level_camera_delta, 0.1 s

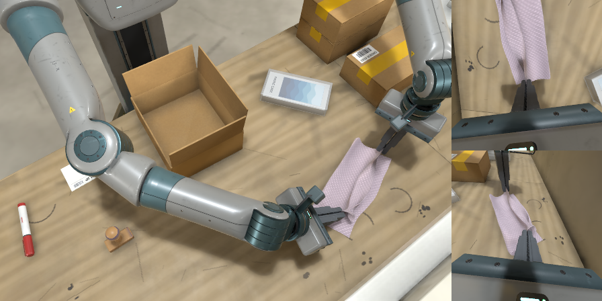R 250 772 257, 71 64 30, 38 1 -92, 2. L 396 769 433, -1 100 0, -77 0 63, 3. Camera 809, -1 88 48, 100 1 0

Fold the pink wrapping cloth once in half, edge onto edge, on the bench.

R503504496500501500498 L506506495500500500501
